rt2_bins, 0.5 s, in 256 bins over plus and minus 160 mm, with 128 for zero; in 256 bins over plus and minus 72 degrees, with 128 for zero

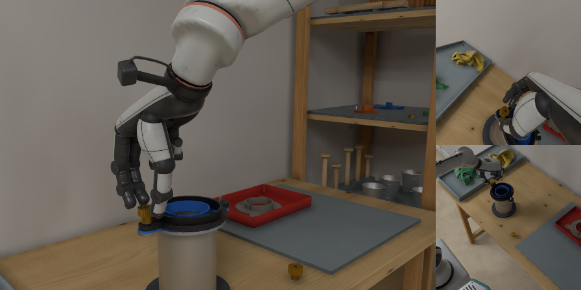R 593 232 196, 3 -1 -100, 100 -1 3, 39, tips 21 36 176, 34 96 178, 9 97 178, -14 57 93, -31 57 82. Base. Camera 27 574 404, 74 -64 -18, -65 -76 0

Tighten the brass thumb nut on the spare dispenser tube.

0 129 128 128 129 127 166 182 128 128 128 128 128 128 128 128 128 128 128 128 129 127 129 128 128 128
